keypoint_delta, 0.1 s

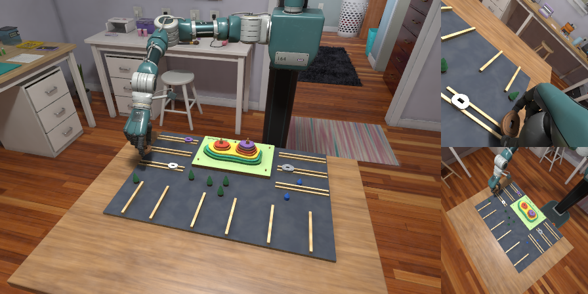R -261 585 768, 0 100 0, -18 0 -98, 25, tips 15 20 124, 15 74 125, 6 44 65, -10 41 58, -21 41 53. Camera 667, 0 60 80, 100 0 0

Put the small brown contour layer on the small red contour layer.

R514475502496500486506500515t501507499i501493499m500500500r500500500l500500500
